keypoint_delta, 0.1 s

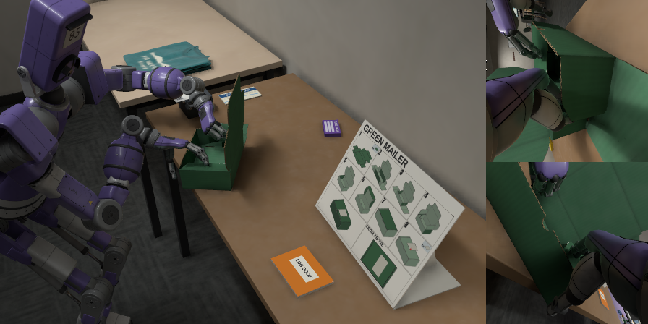R -240 986 1395, 35 86 -36, 93 -28 23, 96, tips 17 -6 124, 21 107 124, 3 108 125, -13 107 122. L -121 991 1579, 75 66 -11, 21 -8 97, 0, tips 16 -40 123, 21 -52 126, 5 -50 124, -12 -47 121. Base. Camera 1818, -4 57 82, 100 7 0

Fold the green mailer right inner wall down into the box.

R503498488507496496494509520t498493499i501500500m500499500r500500500 L500500500500501500500501500t498469483i497528484m500505498r500503499 B500500500
